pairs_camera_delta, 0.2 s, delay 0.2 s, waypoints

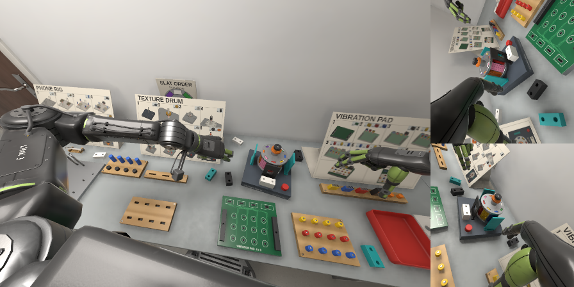R 427 102 423, -7 69 72, -52 -64 56, 96, tips 15 -12 123, 24 106 124, 6 106 125, -10 40 66, -21 39 60. L -4 53 561, 3 29 96, -100 -4 4, 96, tips 15 12 123, 24 -104 125, 6 -106 125, -10 -40 66, -21 -39 60. Base. Camera 609, 0 -66 -75

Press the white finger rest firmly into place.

done
